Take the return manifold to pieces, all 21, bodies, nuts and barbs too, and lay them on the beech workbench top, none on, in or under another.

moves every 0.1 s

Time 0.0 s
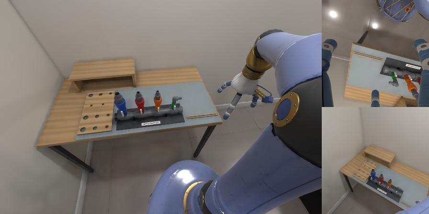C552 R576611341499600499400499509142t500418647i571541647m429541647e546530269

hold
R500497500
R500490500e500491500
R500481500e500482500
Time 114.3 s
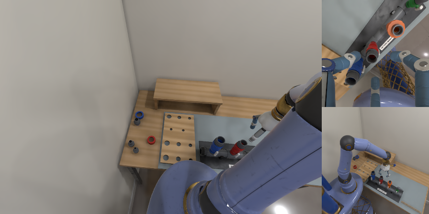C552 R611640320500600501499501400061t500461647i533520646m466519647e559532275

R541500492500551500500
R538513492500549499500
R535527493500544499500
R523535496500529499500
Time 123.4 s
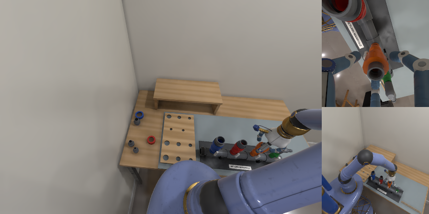C552 R627665317500600501584500554060t500462647i532519647m467519647e590545272

R500500500500557500500e491497512
R500500500500557500500
R499500500501556500500
R499499500501557500500
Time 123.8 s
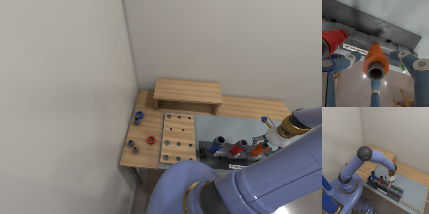C552 R627665317500600500593500464060t500462647i532519647m467519647e586544278

R500499500500557500500
R500500500500557500500e493499511
R500500500500556500500
R500500499501556500500
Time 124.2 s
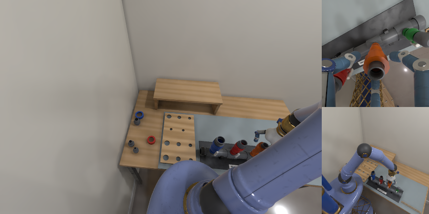C552 R627665317500600500547500412060t500462647i532519647m467519647e583543282

R500500500501557500500
R500500500500557500500
R500500500500557500500
R500500500500553500500e494500509
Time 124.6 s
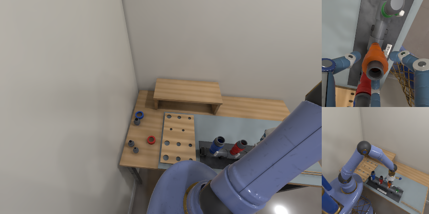C552 R628665317500600500457500410060t500462647i532519647m467519647e579543288

R499500500500533500500
R500500500500513500500
hold
R500499500t500504500i497498500m503498500
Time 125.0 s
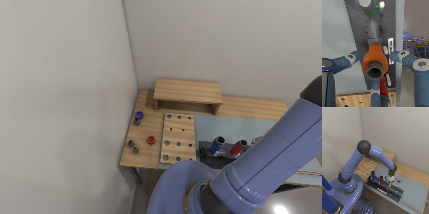C552 R628665317500600500432500427060t500462647i532519647m467519647e578544289

Rt500509500i492495500m507496500
Rt500513500i490494500m511494500
Rt500504499i495497499m505497499
Rt500513495i485491493m515491494
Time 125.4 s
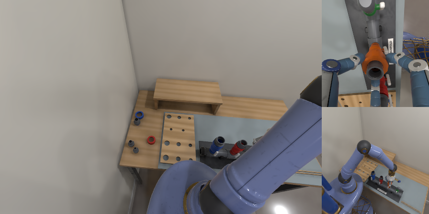C552 R628665317500600500432500426045t500469648i526515647m474515647e578543289

Rt500523489i472484484m525485485
Rt500529486i466480478m532482480
Rm530482481
hold
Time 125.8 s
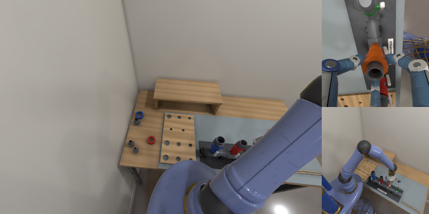C552 R627665317500600500432500426040t500471646i524514646m476514645e578544289

Ri468481479
hold
R499499500500496500500
R499499500500477500500
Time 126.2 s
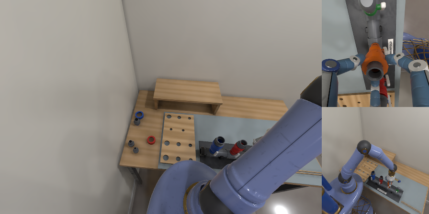C552 R627665317500600500436500423040t500471646i524515646m476513645e578544289

R499499500500457500500
R499499500500445500500
R499499500499443500500i469480480m531484482
R499498500499442500500
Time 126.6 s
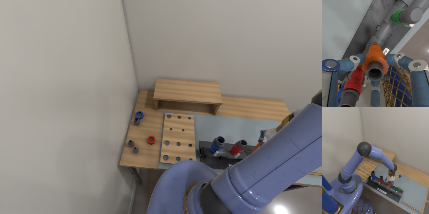C552 R628665317500600500507500400040t500471646i524515646m476514645e580543285

R499498500500442500500e509500485
R499499500500442500500
R499498500500443500500t500526487i468479479
R499498500499443500500
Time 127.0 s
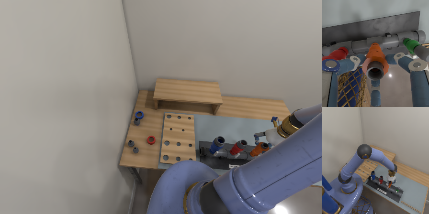C552 R628665316500600500578500438040t500472645i524515646m476514645e584543280

R499499500499442500500e510501486
R499498500500442500500
R499498500500441500500
R499499500500442500500
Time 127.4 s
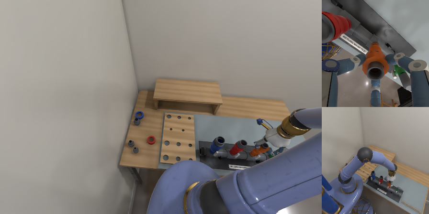C552 R628665317500600500600500506040t500472645i524515646m476515645e588544275

R499498500499443500500
R499498500499442500500e510505484
R499498500500443500500i469478479m531482481
R499498500500443500500
